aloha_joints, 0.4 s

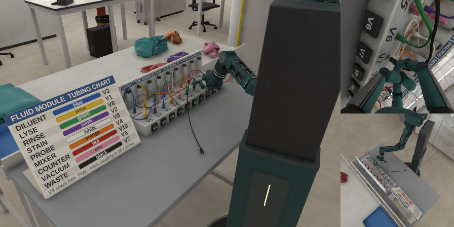R joints -55 11 98 9 -92 -17, 323 452 975, 21 83 -52, 19 48 85, 15, tips 0 29 107, 6 4 148, -9 5 150. Torso joints 795. Base. Camera -898 16 1625, 76 36 -54, 43 -90 0
[-0.955, 0.198, 1.706, 0.157, -1.607, -0.297, 0.10, 0.000, 0.029, 0.107, 0.006, 0.004, 0.148, -0.009, 0.005, 0.150, 0.795, 0.000, 0.000, 0.000]

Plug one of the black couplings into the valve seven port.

[-0.951, 0.205, 1.664, 0.158, -1.573, -0.305, 0.00, 0.000, 0.029, 0.106, -0.007, -0.004, 0.138, 0.003, -0.001, 0.142, 0.795, 0.000, 0.000, 0.000]
